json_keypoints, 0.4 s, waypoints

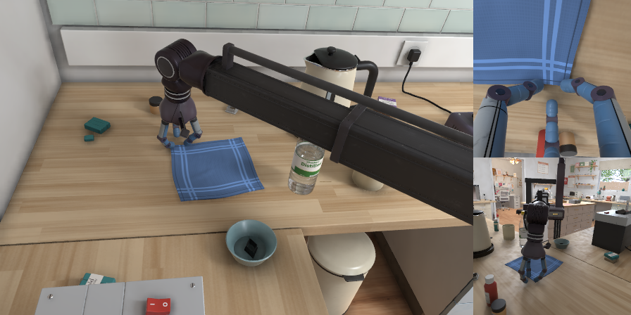R 1032 11 16, 12 -10 -99, 91 41 7, 29, tips 0 -22 146, 19 11 146, -20 11 147. Camera 484 544 623, 42 -63 -66, -79 -61 7
{"arm": {"points": [1017.8, 22.0, 134.8, 1010.4, 0.6, 14.4, 1054.6, 20.5, 18.0], "thumb": [0.0, -22.1, 145.9], "index": [18.9, 11.0, 145.9], "middle": [-20.1, 11.3, 146.7]}}

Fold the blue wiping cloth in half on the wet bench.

{"arm": {"points": [1015.7, 21.2, 134.7, 1013.0, 1.8, 14.7, 1049.0, 18.2, 17.8], "thumb": [0.0, -17.6, 146.5], "index": [14.9, 8.8, 146.4], "middle": [-15.6, 9.3, 146.8]}}
